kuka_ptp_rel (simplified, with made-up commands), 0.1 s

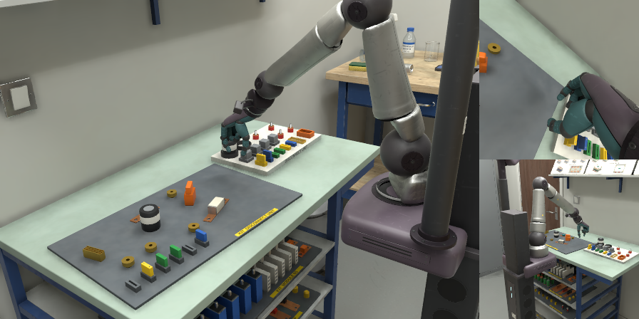R joints -34 18 -36 114 32 16 -25, 537 32 101, -1 0 -100, 100 -1 -1, 24, tips 15 20 124, 15 74 125, 7 43 74, -10 40 66, -21 39 60. Torso joints 657. Base. Camera -256 1037 654, 56 -72 -41, -80 -60 -4

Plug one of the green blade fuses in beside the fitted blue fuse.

PTP_REL {A1 -5.99, A2 1.74, A3 -3.43, A4 -0.84, A5 -1.24, A6 0.67, A7 4.84}
GRIP(24.0)
